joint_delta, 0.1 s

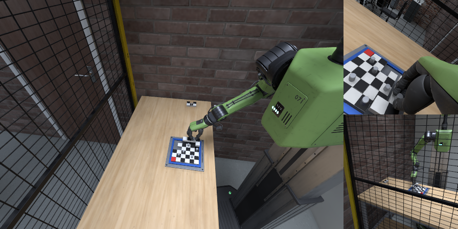R joints -42 33 123 -43 44, 280 -284 69, 6 4 -100, 98 -21 5, 6, tips 15 35 125, 24 56 126, 6 58 125, -10 40 63. Torso joints 884. Base. Camera 478 294 803, -8 -73 -67, -99 11 0

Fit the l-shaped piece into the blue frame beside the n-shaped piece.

R509480474519480494t500503499i500499500m500499500r500500500
